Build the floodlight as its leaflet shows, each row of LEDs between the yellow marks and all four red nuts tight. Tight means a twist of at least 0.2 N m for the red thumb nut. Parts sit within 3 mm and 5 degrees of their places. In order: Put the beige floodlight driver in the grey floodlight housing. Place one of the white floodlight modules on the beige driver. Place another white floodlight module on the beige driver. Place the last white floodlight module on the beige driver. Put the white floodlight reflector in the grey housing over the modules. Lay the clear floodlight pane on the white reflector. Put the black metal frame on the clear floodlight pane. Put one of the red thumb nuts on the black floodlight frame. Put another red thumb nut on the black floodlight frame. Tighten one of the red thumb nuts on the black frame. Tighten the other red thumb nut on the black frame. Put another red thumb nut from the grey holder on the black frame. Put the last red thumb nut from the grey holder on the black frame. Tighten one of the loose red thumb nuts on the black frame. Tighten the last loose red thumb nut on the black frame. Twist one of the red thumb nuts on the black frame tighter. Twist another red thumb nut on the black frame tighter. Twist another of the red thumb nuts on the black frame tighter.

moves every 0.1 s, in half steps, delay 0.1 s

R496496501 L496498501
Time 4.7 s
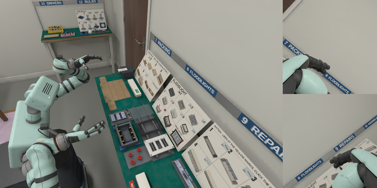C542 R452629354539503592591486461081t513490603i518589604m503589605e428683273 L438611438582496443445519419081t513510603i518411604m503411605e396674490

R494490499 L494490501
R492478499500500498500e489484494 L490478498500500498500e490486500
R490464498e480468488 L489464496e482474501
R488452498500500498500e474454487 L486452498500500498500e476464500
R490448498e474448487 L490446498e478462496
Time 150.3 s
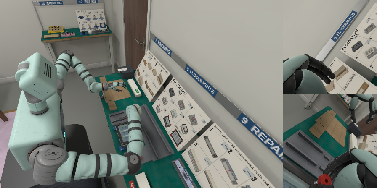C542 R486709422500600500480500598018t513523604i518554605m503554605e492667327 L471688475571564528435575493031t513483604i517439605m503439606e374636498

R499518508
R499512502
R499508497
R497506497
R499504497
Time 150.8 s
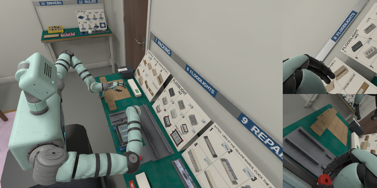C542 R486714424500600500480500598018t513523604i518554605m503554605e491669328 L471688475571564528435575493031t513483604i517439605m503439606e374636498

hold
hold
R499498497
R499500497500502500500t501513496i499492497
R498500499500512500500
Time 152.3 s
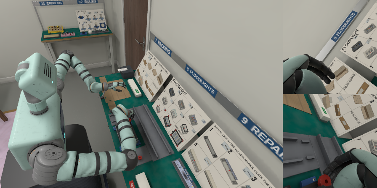C542 R486714424500600500559500581022t513520605i518555605m503555605e489671332 L471688475571565528435575493031t513483604i517439605m503439606e374636498

R499468497t500495499i500506500m500507500
R499464497t500493499i500507500m500508500
R499466497t500496500
R499478497t500498500
Ri500502500
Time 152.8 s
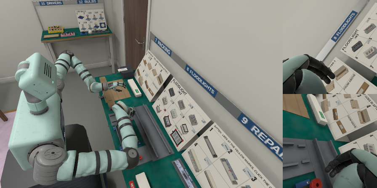C542 R486707424501600500558500581036t513514604i518562605m503563605e491668333 L471688476571564528435575493031t513483604i517439605m503439606e374636498

hold
hold
R501496461500492500500
R504498424500484500500t500499500i500501500m500501500
R507498401500482500500
R510498389500480500500
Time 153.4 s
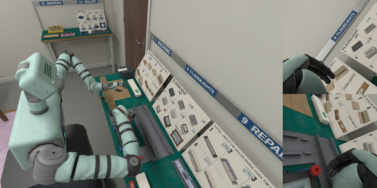C542 R487707411501600500550499587038t513514604i518564605m503564605e493668318 L471688475571564528435575493031t513483604i517439605m503439606e374636498

R510498387499480502500
R508500388499480502500t500499500i500501500m500501500
R507500390497478501500
R510500389497478501500
R509506391500480500500
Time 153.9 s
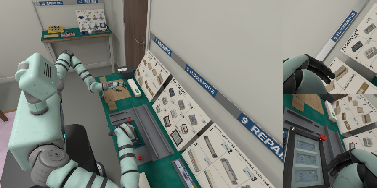C542 R489707380501600500532500595039t513513604i518565605m503565606e489662284 L471688475571564528435575493031t513483604i517439605m503439606e374636498

R509514402500482500500
R505538437497488501500
R500554474
R500538494
R501512498500500500500
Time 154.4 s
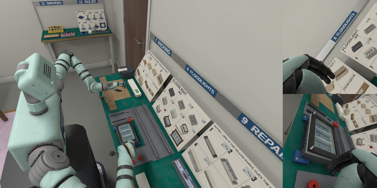C542 R490717366500600500523500597040t513513604i518565605m503565606e481662271 L471688475571565528435575493031t513483604i517439605m503439606e374637498

hold
R496496498
R496500498
R498516499
R496534498t500503500i500498500m500497500
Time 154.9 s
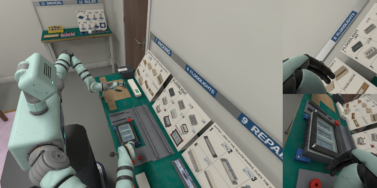C542 R490719366500600500523500597040t513513604i518565605m503565606e481664271 L471688475571564528435575493031t513483604i517439605m503439606e374636498

R496534498m500498500
R498522499t500508499i500496500m500497499
R498510499t499500500i500500501m500499500
Rt500504500i500497500m500497500
Rt500499500i500499500m500499500
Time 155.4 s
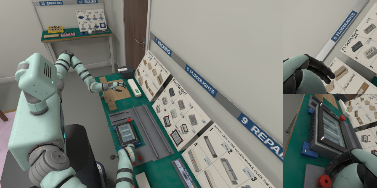C542 R489725366500600500523500597032t513518604i518562605m503562605e480667271 L471688475571564528435575493031t513483604i517439605m503439606e374636498

Rt500504500i500496500m500499500
Rt500501500i500498500m500498500
Rt500504500i500495500m500495500
Rt500503500i500494500
Rt500503500m500495500
Rt500503500i500495500m500495500
Rt500499500i500498500m500498500
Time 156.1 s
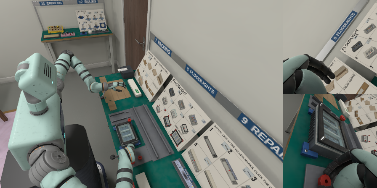C542 R489725366500600500523500597021t513522604i518554606m503555606e480667271 L471688475571564528435575493031t513483604i517439605m503439606e374636498

Rt500504499i500496499
Rt501510498i499494498m500499499
Rt501514496i499492497m500497498
hold
Rt501513496i500491497m501495498
Rt500508498i500494498m501496499
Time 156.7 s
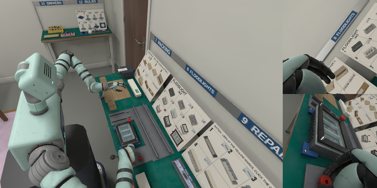C542 R489725366500600500523500597018t513524604i517554605m503555605e480667271 L471688475571564528435575493031t513483604i517439605m503439606e374636498

hold
hold
hold
R498462499 L498504484496500509500m500499500
R498428499 L497514466493500521500t500501500i500499500e521494502
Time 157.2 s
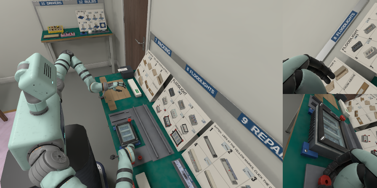C542 R489724366500600500523500597019t513523604i518553605m504555605e480665271 L471688475570565528434574492031t513483604i517439605m503439606e374636498

R491422505500494500500t501510498 L498518458490500528500e528492501
R482432512499484502500t501511498i500493499 L498520454489502532500i500498500m500499500e530494500
R474456522500474500500t501513497i500492498m500496499 L496520453486502533500t500501500i500499500
R466482529500468500500 L496522453486502533500t500501500i500499500m500499500
R463490532500464500500m500495498 L498520454488502534500
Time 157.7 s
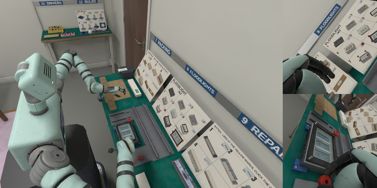C542 R485708370501600500508500600018t513523604i518553605m504555605e485658275 L470695463549585519415552486034t513484604i518437605m503438606e383635498

R463494530500464500500t502513496 L499520450488502534500t500501500i500499500m500499500
R470496526500470500500 L506518444487496531500t500501500
R477500519499478502500 L517516440486490529500e588498482
R487500510502488501500 L529508436488482523500e606500470
R495498502502496501500 L540500430488474519500e615504459
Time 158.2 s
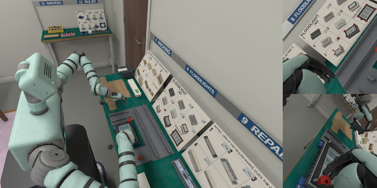C542 R478708378500600500481501598018t513524604i519553605m504555605e489660282 L471701448521597509405523478036t512485604i518436605m503437606e404635494

R497496497t501509498i499495498m500497499 L545498428489470517500e612504449
L545498430491470516500e606498438
L542498431491470516500
L540502435490472513500
L527520455492482508500
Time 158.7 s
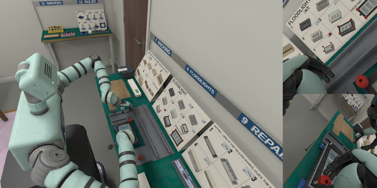C542 R477708377500600500480500598019t514523604i518553605m504555605e488660282 L483702428504600503413504450036t512485604i518436605m503437606e431635476

L511538479496492505500
L500528494
hold
hold
hold
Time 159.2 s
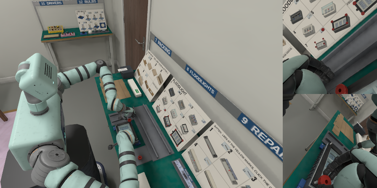C542 R477708377500600500480500598019t514523604i518553605m503555605e488660282 L486708423500600500417500445036t512485604i518436605m503437606e435639473

hold
hold
L497498501
L497498503
hold
hold
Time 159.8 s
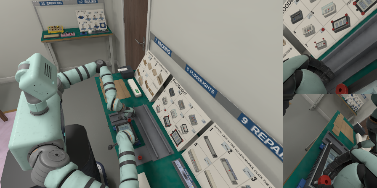C542 R477708377500600500480500598019t514523604i518553605m503555605e488660282 L486708423500600500417500445036t512485604i518436605m503437606e434639473

hold
R496512509
R494524515
R495520511t500509498
R498512506
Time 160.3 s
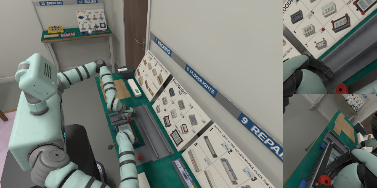C542 R477712379500600500480500598019t513523604i518553605m503555605e489663285 L486709423500600500417500445036t512485604i518436605m503437606e434639473

R497508501
R496508500 L498496499
hold
hold
hold
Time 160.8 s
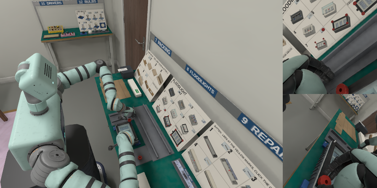C542 R477714380500600500480500598019t513523604i518553605m503555605e488664285 L486708423500600500416500445036t512485604i518436605m503437606e434639473

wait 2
R499496502
hold
Rt500511497
Rt500512497i499494499m500496499
Rt500513496i499493498
Rt500514496 L497500501
Ri500492498 L497510501
R499500502 L497520501500498500500t500499500i500501500m500501500
L497524501
L499524502
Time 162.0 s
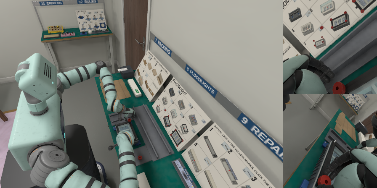C542 R477714380500600500480500598018t513523604i518553605m503555605e488665285 L486713423500600500417500444035t513484604i518437605m503437606e435642473

R497498501498498499500 L499514502
hold
hold
hold
Re492528499
Rt499512496i499494498e478564500
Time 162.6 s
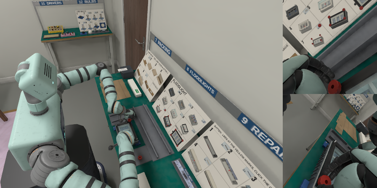C542 R477714380500600500479501598018t513523604i518553605m503555605e488667285 L486715424500600500417500444034t513484604i518437605m503437606e435643473

Re466584503
Rm500497499e459592511
Rt500512497e454592517
Re448590526
R499498502501500498500e443588537
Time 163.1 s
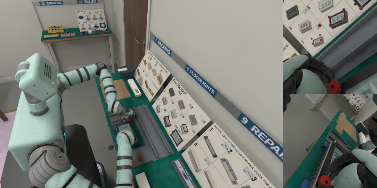C542 R477714380500600500479500598018t513523604i518553605m503555605e476691288 L486715424500600500417500444034t513484604i518437605m503437606e435643473

R499500502501502498500e452566532 L498498499500502500500t500495500i500505500m500506500
R499502502498506499500t499511497i500495499e475532518 L498498499500504500500
R500502500498506499500 L497496501500506500500i500506500m500506500
R500500500500506500500t499510497m500498499 L497498501500506500500t500496500i500505500m500505500
R499500502500508500500 L500498500500506500500t500496500i500504500
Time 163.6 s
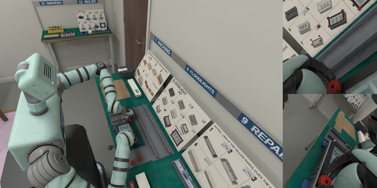C542 R477714380500600500483500599019t513523604i518553606m503555605e469699292 L486715424500600500415500447024t513479604i517442606m503443606e434643473

R499500502499508497500 L500498500500508500500t500499499i500502499m500501499
R500500500499530497500 L498498499500530500500t500495499i500504499m500502499
R499502502500570500500t500512497e473524502 L496498498500566500500t501491497i500506498m500503498e459500541
R499500502500598500500i499495498e464536518 L496498500497592501500
R499500502500608500500t501511497 L495498502497602501500t500491498i500506499m500505499
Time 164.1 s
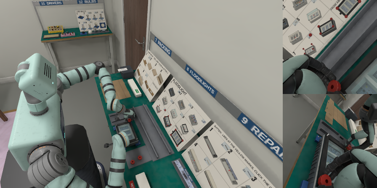C542 R477714380500600499521501598018t512523604i518553606m503555605e465704293 L486715423499600501402499481019t513476604i518445605m503445605e427643481

R501500503500604500500e458542558 L495498502498596499500
R501500503501594498500 L496498500498586499500i500507498
R500498500499586497500 L496498500499580502500m501506498e510434487
R500498500499574497500 L497498501499570502500i499507498
R500498500499564497500t503512498 L501496503498558499500e507494494
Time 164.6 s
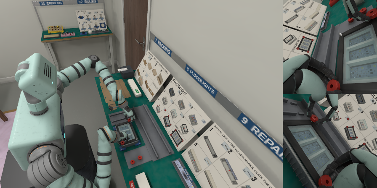C542 R477714381499600500590501544019t511523604i518553605m503555605e447716314 L485715424499600501422499562018t512476604i518445605m503444606e424631482

R498498499498560499500 L500496500501554498500
R497498501498552499500t502508498i500497499 L497498501500560500500
Rt500501500i500499500m500499500 L497498501499578502500
R498500499501490498500t499498500i500499500m500500499e524498480 L497498501499596502500
R498500499501442498500t500497500i500501500m500501500 L498498499499602502500
